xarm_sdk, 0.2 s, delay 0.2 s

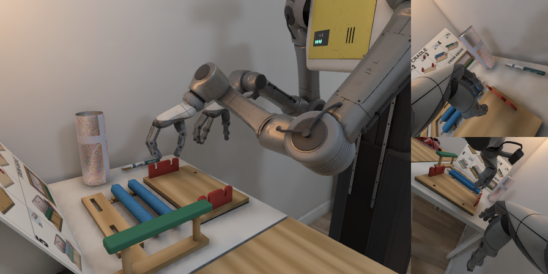R 369 -240 81, 9 3 -100, 93 34 10, 104, tips 9 -10 133, 25 112 135, 7 113 135, -11 113 131. L 553 -97 96, 6 1 -100, -100 -2 -6, 35, tips 14 -25 134, 25 -76 135, 6 -76 135, -11 -77 131. Base. Camera 635 615 351, -25 -93 -28, -97 26 1
right.set_servo_cartesian([369.2, -240.0, 80.8, 174.5, -0.1, 110.1])
right.set_gripper_position(850)
right.move_thumb(8.8, -9.9, 133.1)
right.move_index(24.9, 112.2, 134.9)
right.move_middle(6.5, 112.7, 135.3)
right.move_ring(-11.4, 113.1, 131.3)
left.set_servo_cartesian([553.2, -96.5, 96.2, -176.8, 0.5, -88.6])
left.set_gripper_position(290)
left.move_thumb(14.3, -24.6, 134.0)
left.move_index(24.6, -76.1, 135.5)
left.move_middle(6.2, -76.2, 134.8)
left.move_ring(-11.4, -77.1, 131.1)
base.move(0.0, 0.0, 0.0)

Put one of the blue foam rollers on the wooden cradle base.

right.set_servo_cartesian([369.3, -240.0, 80.8, 174.5, -0.1, 110.1])
left.set_servo_cartesian([580.1, -50.9, 90.3, -172.7, 0.8, -78.8])
left.set_gripper_position(199)
left.move_thumb(14.6, -35.2, 131.5)
left.move_index(24.6, -69.7, 133.9)
left.move_middle(6.2, -74.0, 133.8)
left.move_ring(-11.4, -76.9, 131.1)
base.move(0.1, 0.0, 0.0)
